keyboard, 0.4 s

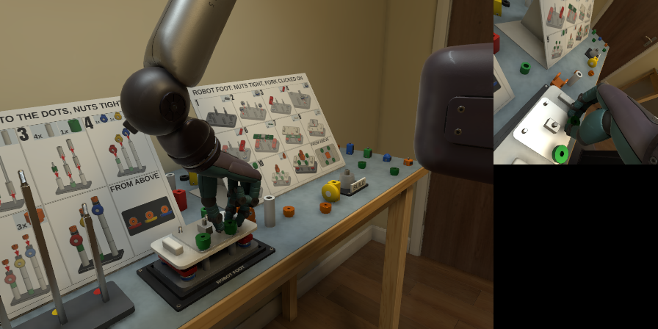R -44 252 480, -1 100 1, 66 -1 75, 13, tips 18 31 125, 24 56 125, 7 62 126, -10 42 60, -21 40 54. Base. Camera 329, -2 31 95, 100 6 0

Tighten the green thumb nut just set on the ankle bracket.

> d2 s1 e47 x13 thumb 1 -2 0 index 0 1 0 ring 0 -1 2 little 0 0 2
